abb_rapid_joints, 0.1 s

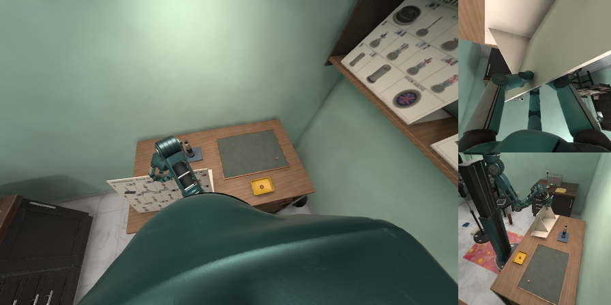R joints -10 15 120 12 -104 -141, 433 164 1099, -19 50 -84, -94 16 30, 0, tips 0 -10 151, 5 3 153, -4 3 151. Torso joints 839. Base. Camera 98 -24 1719, 48 -19 -86, -36 -93 0
MoveAbsJ [-10.2,15.1,120.3,11.7,-104.0,-140.6], vmax, fine, tool0;
g_MoveTo 0.0;
Set_thumb [0.0,-10.4,150.6];
Set_index [5.3,3.1,152.8];
Set_middle [-4.4,2.5,150.9];
Set_torso [839.4];
Set_base [0.0,0.0,0.0];

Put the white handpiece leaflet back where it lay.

MoveAbsJ [-9.2,17.3,115.5,12.1,-101.5,-141.9], vmax, fine, tool0;
g_MoveTo 40.8;
Set_thumb [0.0,16.2,132.9];
Set_index [-31.7,-18.4,115.3];
Set_middle [28.7,-16.2,117.8];
Set_base [0.0,0.3,0.0];
